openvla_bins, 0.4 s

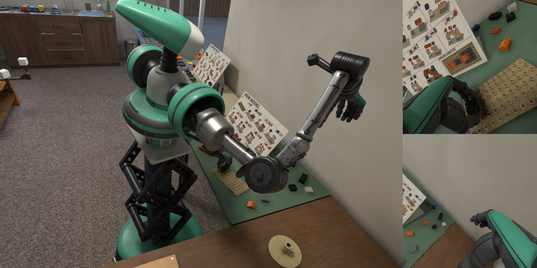R 404 -45 723, -11 79 61, 83 -26 49, 96, tips 15 -12 123, 21 106 124, 4 106 125, -13 107 122, -28 104 102. L 113 175 1207, -10 79 60, -79 30 -53, 25, tips 16 -24 124, 24 -65 125, 7 -65 125, -10 -43 56, -22 -42 51. Base. Camera 884, 11 -79 -60

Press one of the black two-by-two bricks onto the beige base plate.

128 128 128 128 128 128 255 128 128 128 128 128 128 128 128 128 128 128 128 128 128 128 129 127 128 128 128 128 28 128 128 128 128 128 128 128 128 128 128 128 128 128 128 128 128 128 128
